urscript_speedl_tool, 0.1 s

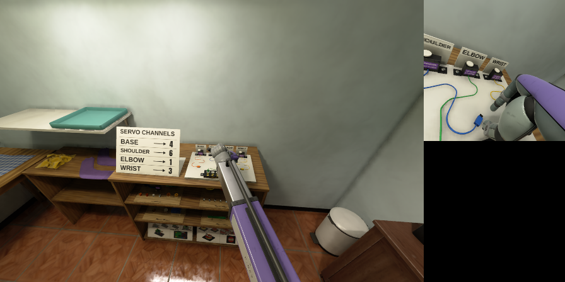R 106 627 700, 2 99 14, 69 -12 71, 5, tips 15 31 122, 15 64 123, 6 36 87, -9 31 78, -18 32 70. Base. Camera 705, 0 55 84, 100 0 0

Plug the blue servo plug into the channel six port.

speedl(in_tool([-0.042, 0.001, 0.001, 0.22, -0.20, -1.37]), a=5)
rq_move(243)
set_thumb([0.000, 0.000, 0.000])
set_index([0.000, 0.000, 0.000])
set_middle([0.000, 0.000, 0.000])
set_ring([0.000, 0.000, 0.000])
set_little([0.000, 0.000, 0.000])
set_base([0.000, 0.000, 0.00])
